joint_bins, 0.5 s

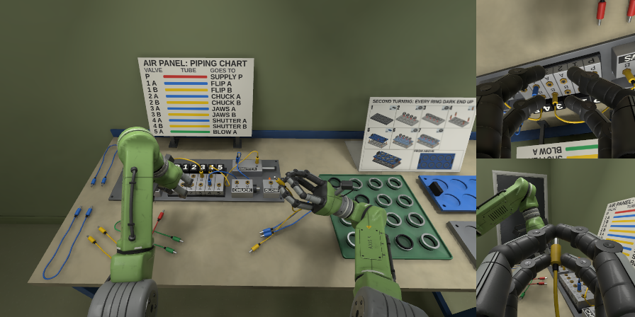R joints 24 -21 85 11 154 -129 35, 502 -132 251, 25 90 34, 96 -27 0, 0, tips 18 -5 147, 18 6 148, -18 12 147, -18 -13 147. L joints 2 -11 67 70 61 -140 -55, 551 188 159, 29 -10 -95, 34 94 0, 22, tips 18 19 146, 18 -19 147, -18 -19 146, -18 19 146. Torso joints 771. Base. Head 0 46. Camera 114 0 739, 70 0 -72, 0 -100 0

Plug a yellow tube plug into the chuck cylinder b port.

111 112 141 141 156 153 115 0 128 128 128 128 128 128 128 128 128 128 128 128 128 128 128 128 128 128 128 44 128 128 128 128 128 128 128 128 128 128 128 128 128 128 128 128 128 128
